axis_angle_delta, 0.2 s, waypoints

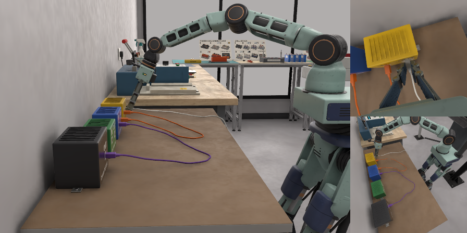R 739 -305 928, 41 1 -91, 1 -100 0, 16. Base. Camera 607 1280 1244, -4 -97 -23, -100 4 0

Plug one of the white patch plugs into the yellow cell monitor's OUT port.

position: -0.1 0.0 0.1; rotation: -0.26 -0.95 -0.15 1.0; gripper: 0.0
base: 0.0 0.0 0.0
